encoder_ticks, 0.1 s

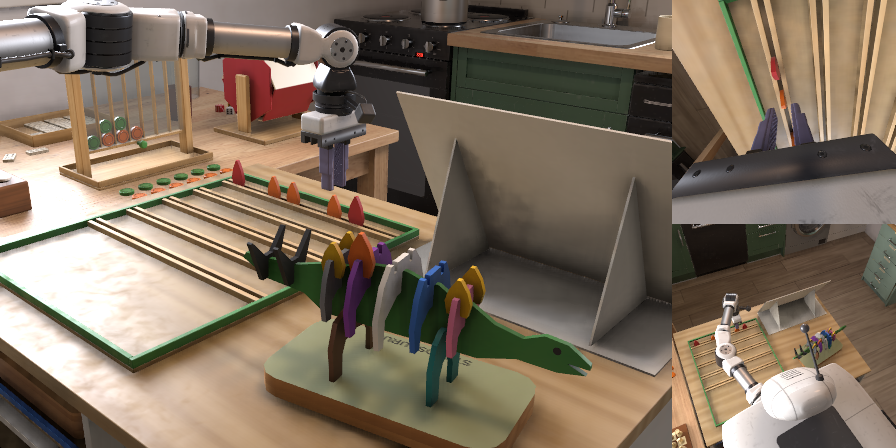R joints -16 90 99 50 85 84 61, 913 -102 80, 0 0 -100, -100 8 0, 21. Torso joints 649. Base. Camera -56 -838 487, 74 56 -37, 60 -80 0
1867,3069,3169,2612,3012,2999,2745,21,649,0,0,2048

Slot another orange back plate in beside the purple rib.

1871,3056,3174,2605,3017,2988,2748,21,649,0,0,2048
